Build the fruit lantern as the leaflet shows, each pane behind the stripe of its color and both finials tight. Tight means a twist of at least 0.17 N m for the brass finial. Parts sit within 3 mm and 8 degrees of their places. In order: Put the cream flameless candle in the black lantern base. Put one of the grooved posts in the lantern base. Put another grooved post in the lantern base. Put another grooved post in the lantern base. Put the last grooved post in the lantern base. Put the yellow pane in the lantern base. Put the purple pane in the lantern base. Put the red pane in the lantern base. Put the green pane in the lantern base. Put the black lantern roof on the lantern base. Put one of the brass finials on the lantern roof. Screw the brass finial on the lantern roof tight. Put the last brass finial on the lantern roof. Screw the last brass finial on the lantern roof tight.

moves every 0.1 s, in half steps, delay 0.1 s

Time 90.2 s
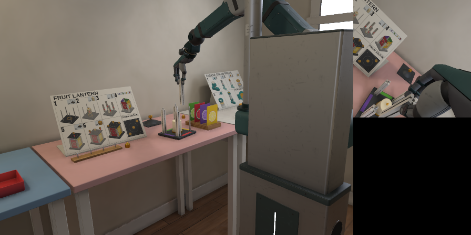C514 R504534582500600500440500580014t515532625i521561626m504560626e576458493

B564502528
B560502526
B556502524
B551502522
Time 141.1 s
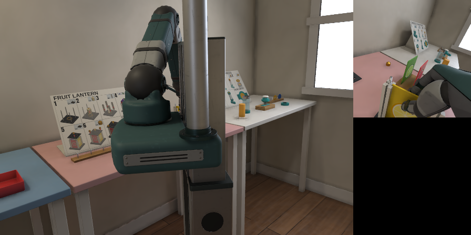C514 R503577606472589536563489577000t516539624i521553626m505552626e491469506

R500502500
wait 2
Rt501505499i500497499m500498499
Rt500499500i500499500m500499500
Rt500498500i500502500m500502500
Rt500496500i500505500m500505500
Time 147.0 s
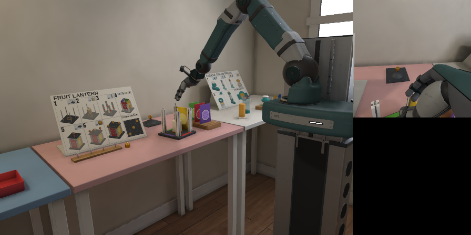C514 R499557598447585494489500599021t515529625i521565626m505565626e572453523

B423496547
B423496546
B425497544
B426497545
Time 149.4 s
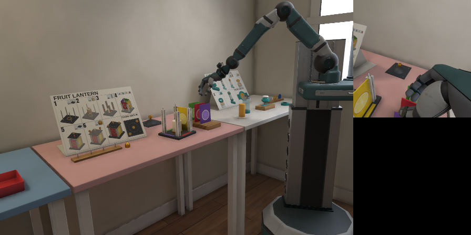C514 R536557630460585465434500575021t515529625i521565626m505565626e639453613

B492500506
hold
hold
hold
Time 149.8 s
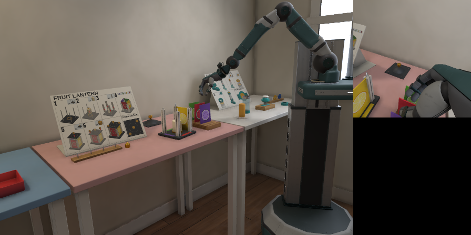C514 R536557631461585465434500575021t515529625i521565626m505565626e639453615

R502540499 B500500500
R504578498
R502598499
R502590499
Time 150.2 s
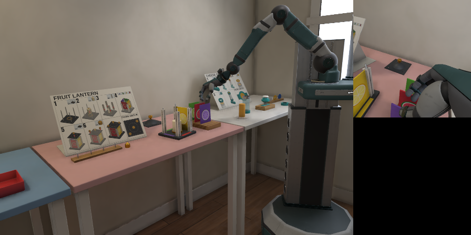C514 R536568630461585465434500575021t515529625i521565626m505565626e635457616

R503560501
R501528502
R501512502m499500500
R498508501
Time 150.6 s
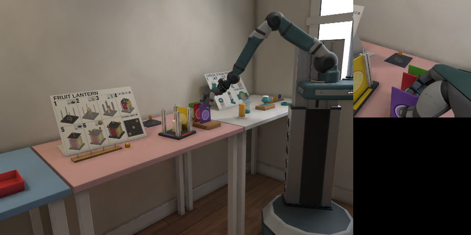C514 R537579630460585465433500575020t515529625i521565626m505563625e628464617

R497506499m499503500
hold
hold
Rt500506500i500494500m500498501
Rm500497501
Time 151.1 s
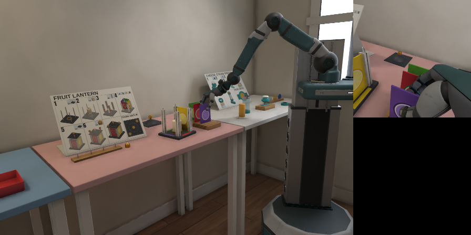C514 R537579631460585465434499575020t515529625i521565626m504561624e628465618

Rt500506500i500494500m500496501
Rt500505500i500494500m500495500
Rt500505500i500494500m500495500
Rt500505500i500493500m500494500
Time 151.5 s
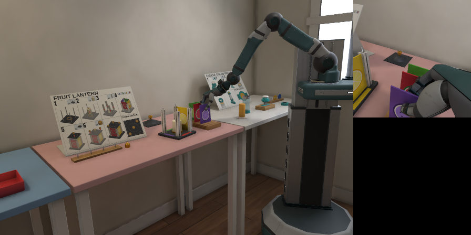C514 R536579631460585465434500575007t515535625i521558626m504557626e628465618

R500498500t500506500m500495500
R500490500t500503499i500497499m500499499
R502478499t501507497i499496497m500499498
R502448499t501508496i499496497
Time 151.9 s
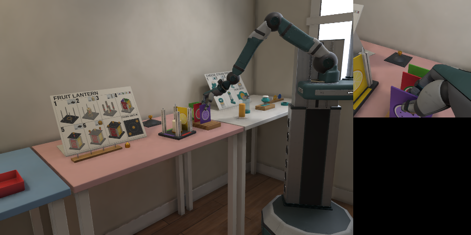C514 R536579631461585465434500575000t515538626i521553626m504553626e628464618

R500420500t501509497i499494498m500496499
R500404500
R500400500
R498400501
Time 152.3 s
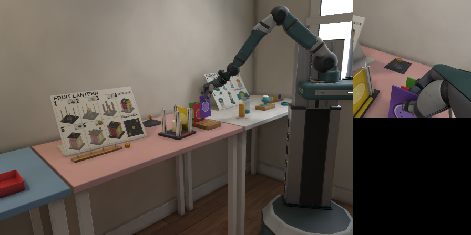C514 R537561631460585465434500575000t515539624i521553626m504553626e639453615

R501400502
R507404510500502500500
R517414520501504502500
R538446539504506503500
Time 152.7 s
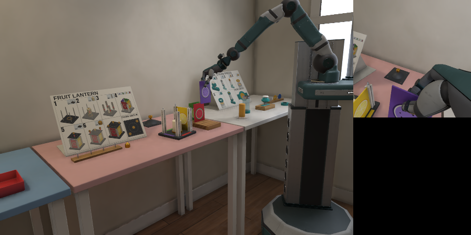C514 R538540632460585466435499576000t515539624i521553626m504552626e650445613

R557476558506510503500
R570496565507512505500
R571502562507512505500
R561504552506510503500
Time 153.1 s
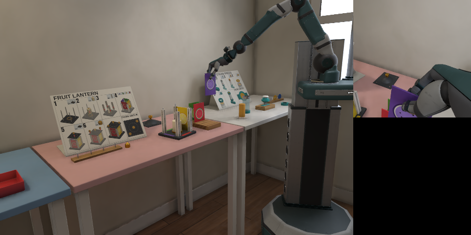C514 R550536644454585472440494580000t515539624i521553626m504552626e660441614

R544504538505506502500
R524504521
R509502509
hold
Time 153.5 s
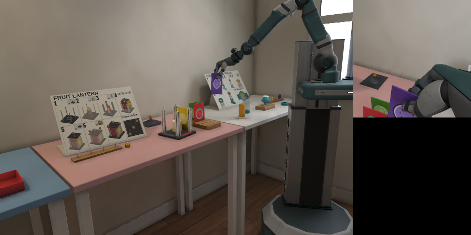C514 R557536650452585477444491582000t515539624i521553626m504552626e663440615

R501500502500500500500
hold
R496500500
R475500499499498498500
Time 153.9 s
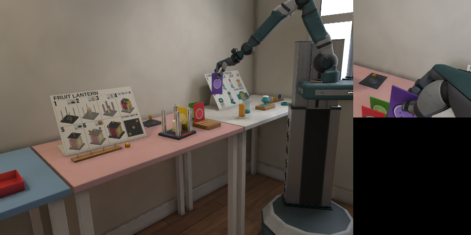C514 R558536651452585477444491582000t515539624i521553626m504552626e663440615

R452500498501496497500
R426500496502492499500
R411500494502492499500
R404500493502492499500
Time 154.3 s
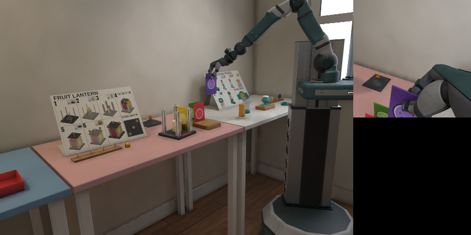C514 R546536650454585475440491580000t515539624i521553626m504552626e657443616

R406498492502492499500
R423498490502492499500
R444498493
R470498495501498502500t500508498i500495498m500496498
